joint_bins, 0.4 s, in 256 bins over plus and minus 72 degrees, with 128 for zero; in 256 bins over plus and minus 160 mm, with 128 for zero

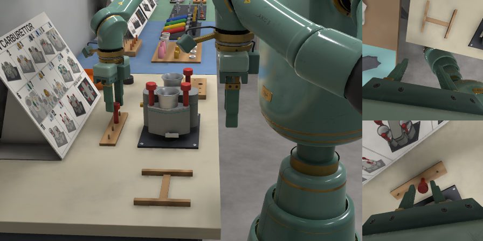R joints 93 31 -111 87 -113 79 -111, 505 -174 62, 0 1 -100, -58 -81 0, 38. L joints 65 61 -56 138 135 -134 106, 325 246 193, 0 0 -100, -28 -96 0, 72. Torso joints 372. Base. Camera 590 1008 529, -20 -89 -40, -98 22 -1

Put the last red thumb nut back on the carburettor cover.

128 128 128 129 127 128 130 77 128 128 128 128 128 128 128 166 128 128 128 128
